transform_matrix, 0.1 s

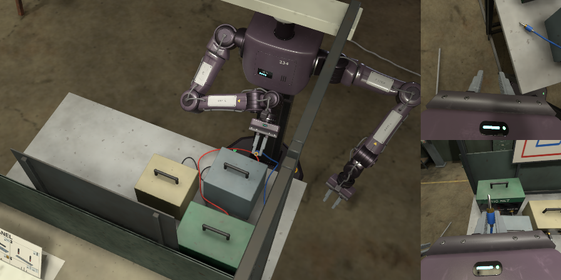R 460 47 405, 83 1 -56, 1 -100 0, 17. L 435 383 155, 37 -17 -91, -41 -91 1, 35. Base. Camera 1442 220 2046, -50 -19 -85, -36 93 0
right matrix: 0.558 0.007 0.830 0.460 0.002 -1.000 0.007 0.047 0.830 -0.002 -0.558 0.405; gripper: 0.017
left matrix: 0.837 -0.408 0.365 0.435 -0.370 -0.913 -0.172 0.383 0.404 0.008 -0.915 0.155; gripper: 0.035
base: 0.000 0.000 0.000

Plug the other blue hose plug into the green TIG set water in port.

right matrix: 0.559 0.007 0.829 0.461 0.002 -1.000 0.007 0.047 0.829 -0.003 -0.559 0.404; gripper: 0.000
left matrix: 0.865 -0.352 0.358 0.453 -0.318 -0.936 -0.152 0.366 0.389 0.017 -0.921 0.150; gripper: 0.039
